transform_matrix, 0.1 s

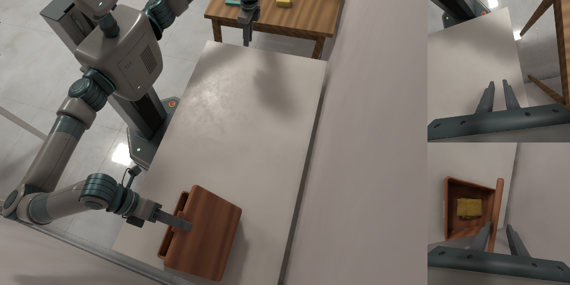R 652 -453 263, 66 14 -74, 73 15 67, 44. L 434 368 134, 1 -7 -100, -9 99 -7, 24. Base. Camera 858 -447 1042, -30 31 -90, 85 51 -11
right matrix: -0.202 0.726 0.657 0.652 0.979 0.149 0.137 -0.453 0.002 0.671 -0.741 0.263; gripper: 0.044
left matrix: -0.996 -0.087 0.006 0.434 -0.088 0.994 -0.066 0.368 0.000 -0.066 -0.998 0.134; gripper: 0.024
base: 0.000 0.000 0.000

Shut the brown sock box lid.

right matrix: -0.201 0.709 0.676 0.635 0.980 0.147 0.138 -0.457 -0.001 0.690 -0.724 0.249
left matrix: -0.996 -0.087 0.006 0.434 -0.088 0.994 -0.066 0.368 0.000 -0.067 -0.998 0.134
